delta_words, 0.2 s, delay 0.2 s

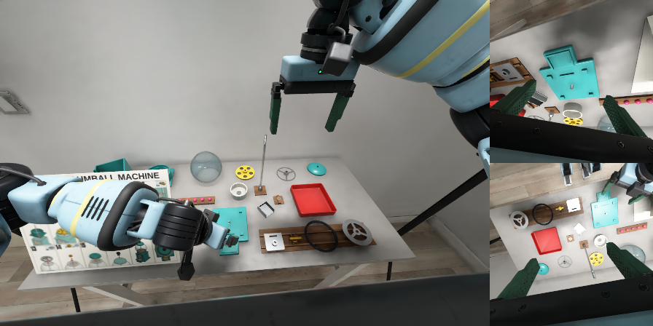R 120 172 302, 0 100 -1, -100 0 -8, 110. L -81 474 221, 19 91 38, -90 1 43, 110. Base. Camera 576, 0 67 74, 100 0 0

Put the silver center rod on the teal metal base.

R right 1 up 2 near 5 tipaway 0 L up 2 near 4 tipaway 0 B497500500
